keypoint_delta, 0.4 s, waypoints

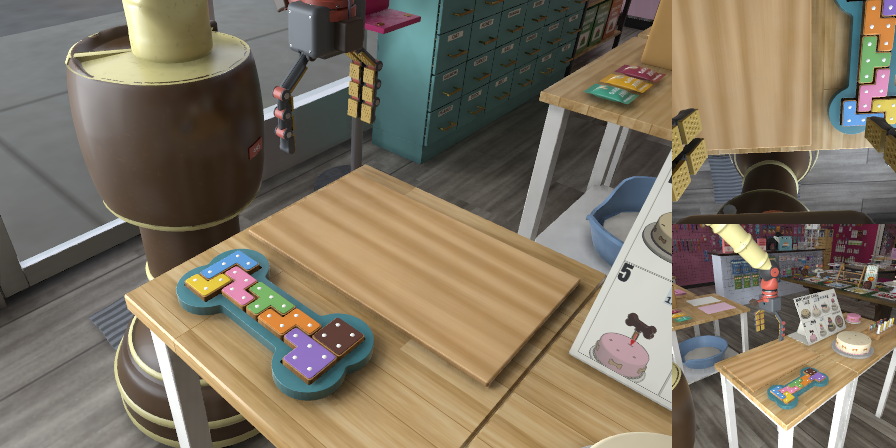R -9 353 706, 0 100 -1, -69 -1 -73, 132. Camera 569, 1 58 81, 100 -1 0

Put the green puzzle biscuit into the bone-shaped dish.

R514493520501498502502501502
